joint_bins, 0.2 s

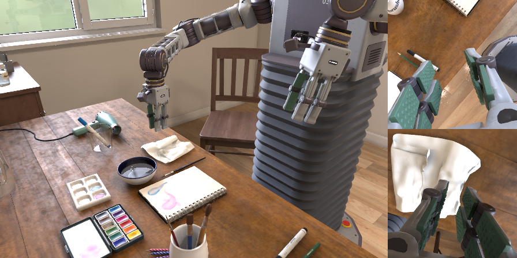R joints 56 55 -67 101 -110 87 -142, 555 -283 94, 0 0 -100, 8 -100 0, 23. L joints 87 71 -79 130 -92 82 -156, 472 222 289, 21 -15 -97, -57 -82 0, 45. Torso joints 355. Camera 1019 552 535, -54 -72 -44, -80 61 -2

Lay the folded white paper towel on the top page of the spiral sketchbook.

125 131 126 122 127 120 108 52 128 128 128 128 128 128 128 102 128
